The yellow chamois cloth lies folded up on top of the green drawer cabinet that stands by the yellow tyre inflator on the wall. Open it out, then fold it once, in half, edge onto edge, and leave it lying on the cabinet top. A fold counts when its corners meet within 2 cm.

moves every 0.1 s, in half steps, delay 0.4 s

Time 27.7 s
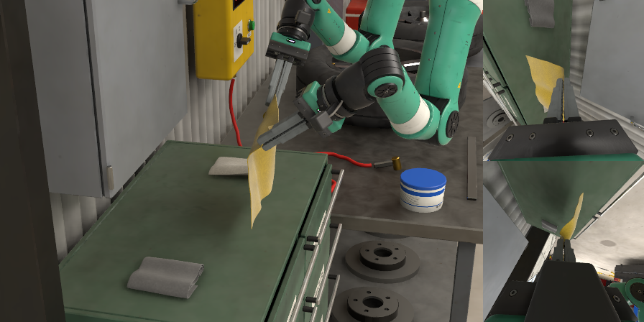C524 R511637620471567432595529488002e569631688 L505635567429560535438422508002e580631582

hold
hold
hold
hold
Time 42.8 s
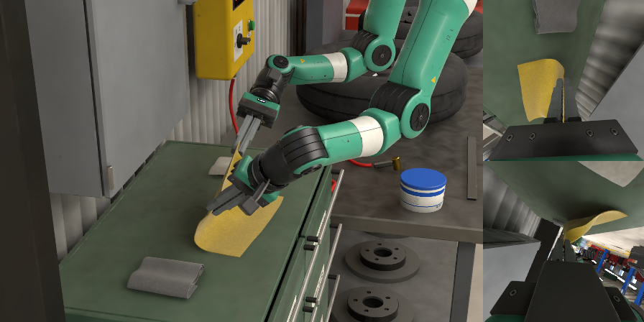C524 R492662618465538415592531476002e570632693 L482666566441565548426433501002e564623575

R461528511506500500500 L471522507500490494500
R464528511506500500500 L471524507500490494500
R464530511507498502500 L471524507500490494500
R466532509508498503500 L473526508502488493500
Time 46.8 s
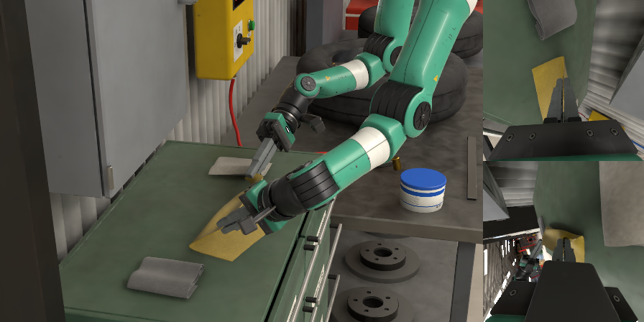C524 R500676618453547425540587530002e580633695 L487674566442559557443421523002e564621570

R523518493501506489500 L522522494499508501500
R522518494499506487500 L520522495499506501500
L513514496499504501500
R507506499
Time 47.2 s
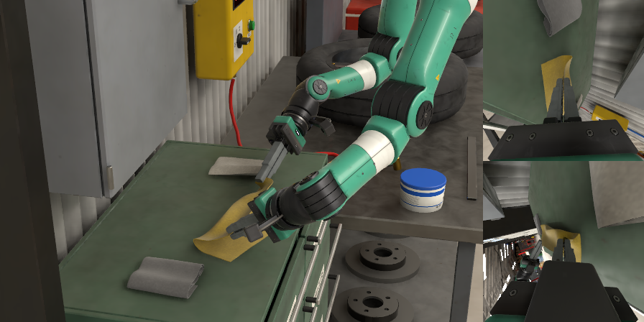C524 R505678616453550427544585529002e583634696 L491677564445558560446420527002e564620568

L501502499
hold
hold
hold
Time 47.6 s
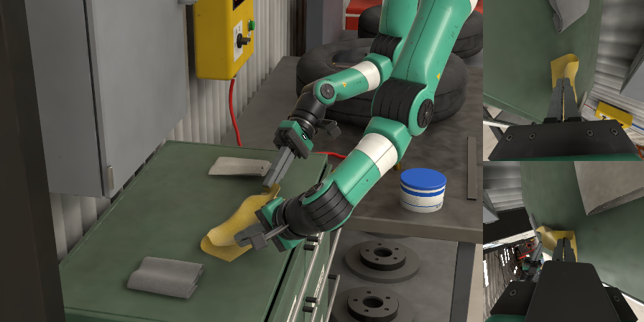C524 R509680615454552428550582528002e584634697 L494680564446557562448420529002e564619565

hold
R496488501492506491500 L496488501501496499500
R489476502484512482500 L490476504502492496500
R483468505477514475500 L486468505503486495500
R477466504476514473500 L481468506503486492500
R476470506475514472500 L480472507503484492500
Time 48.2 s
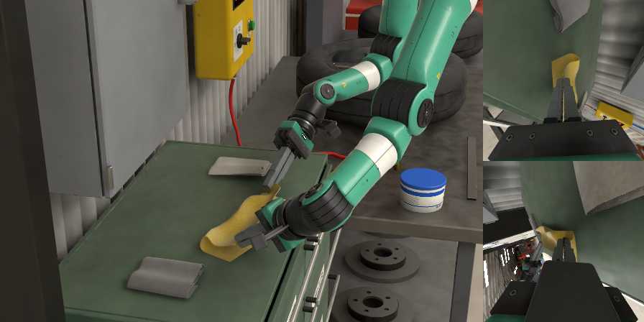C524 R509680615454553428551582527002e584634697 L494680564447558562448420529002e564618565

R473474506475514472500 L477476507503484492500
R468478507475514469500 L476482506505482490500
R464484508476514468500 L473486508506482489500
R460488509475516463500 L467490508505480488500
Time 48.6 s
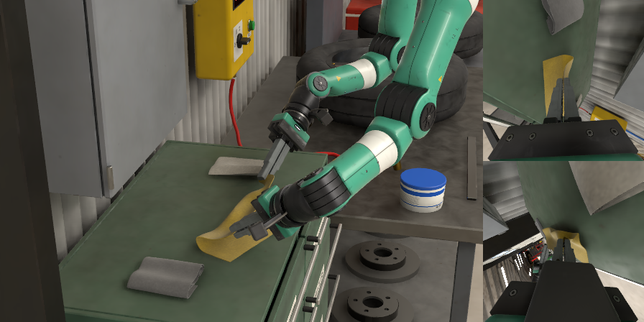C524 R506675616456550426564576513002e583634696 L492675564444559558443422524002e566622569

R456490510475516460500 L464492511505478485500
R451492512475516460500 L458494511505476482500
R446494511477514462500 L456494510505476482500
R447494513481512466500 L456496510505476482500
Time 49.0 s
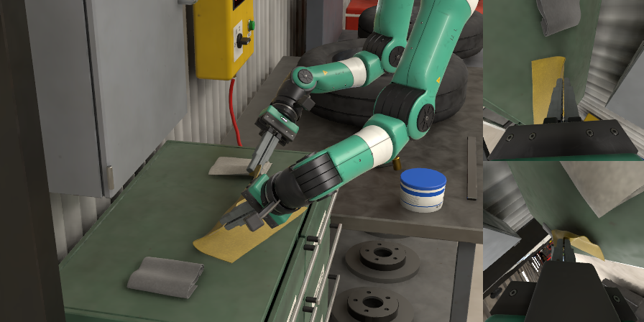C524 R500672617458547422578563496002e579633695 L487672566442561554436425516002e566623572

R448496511485510471500 L458498511505478485500
R453500513491506478500 L461500511504480486500
R454504512495504486500 L463504507503482489500
R456508510496502490500 L466508507505484490500
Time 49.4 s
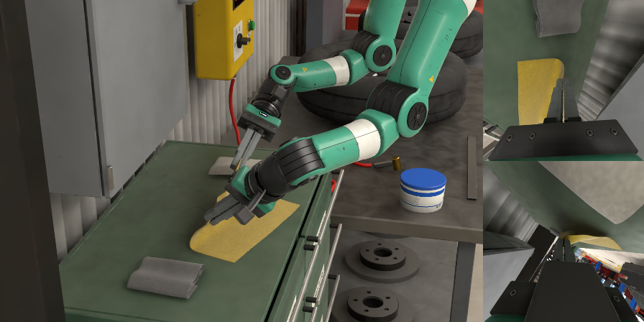C524 R491670619462544419589541481002e571632693 L480671567442566548427432504002e563623575

R458512511498504491500 L467514508505484490500
R460518509499504493500 L468516507505486490500
R460522509502502493500 L468520507503486492500
R458526511503502495500 L470524505505488493500
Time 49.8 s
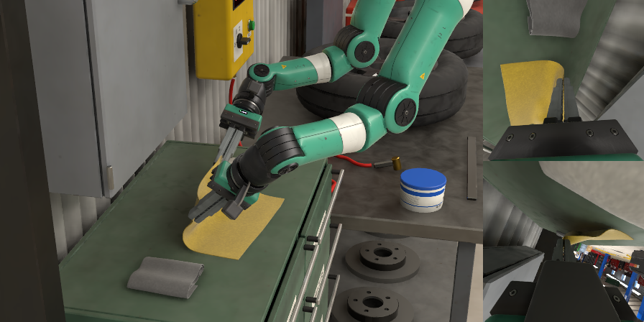C524 R483670621465544417593528475002e562629691 L473671569442569542421439493002e559621576

R461526511504500496500 L473526506503488495500
R474520507 L483518505
R487510504 L493510501
hold
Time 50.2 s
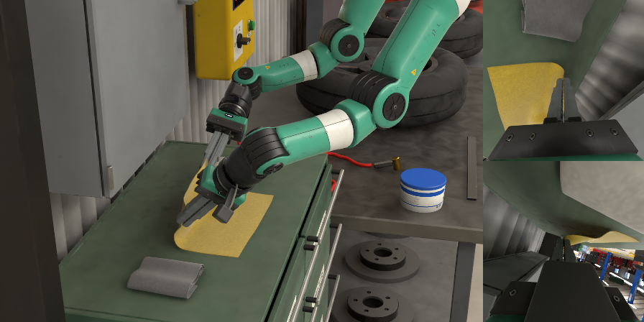C524 R476673623465545418593524474002e553625690 L468674570442571540419443484002e555619576

hold
hold
hold
R503488500501500501500 L503488500499502501500
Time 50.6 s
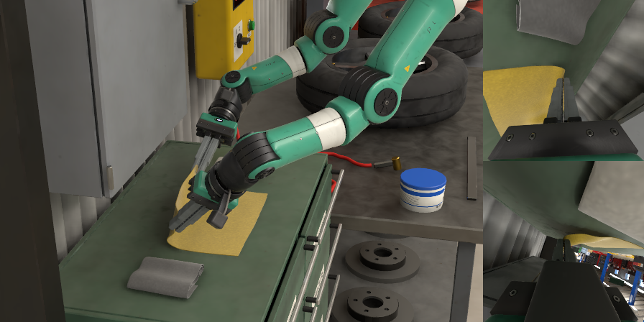C524 R471676624466547418594523474002e544619689 L465677571442572538419445480002e551616576

R507476499501498507500 L506478500500504503500
R513468496501494510500 L509470498498506504500
R517468495502492511500 L511472498500506506500
R520472495504492513500 L514474498498508507500
R523474496505492514500 L517478498498508507500
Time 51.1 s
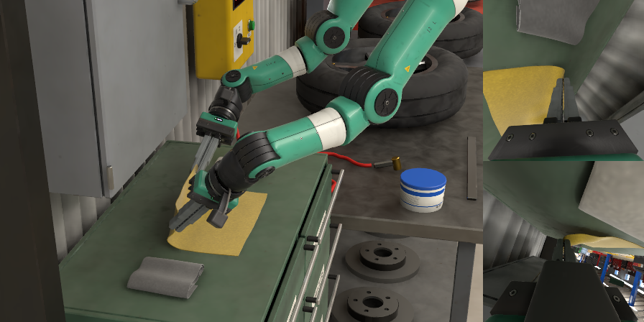C524 R472675624466547419594524474002e545620689 L465676571442572538419445481002e552617576

R527478494505492517500 L520482495497510508500
R530482495506490519500 L523484496495512510500
R536486492509490522500 L526486493495516510500
R540486491510490523500 L532486493495518510500
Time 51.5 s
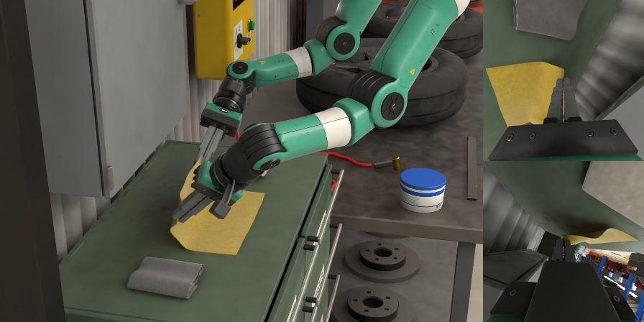C524 R474670623466546418593531479002e551624690 L467671570441570540420442484002e554619576

R546488488511492525500 L533488492495520512500
R546490488510492526500 L536490492495520512500
R534494491507494520500 L526496496495514510500
R517496495504496510500 L514498498497508505500
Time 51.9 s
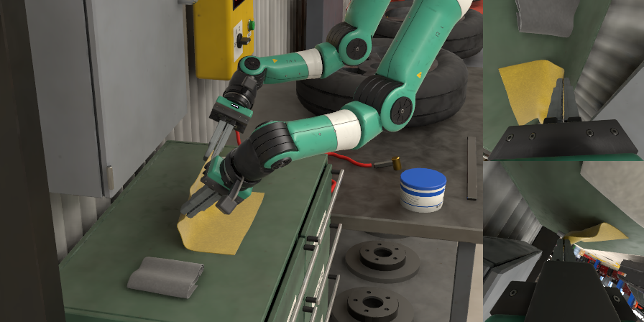C524 R480667622465546418589543485002e557627691 L471668570440568542423437492002e558621576

hold
hold
hold
hold
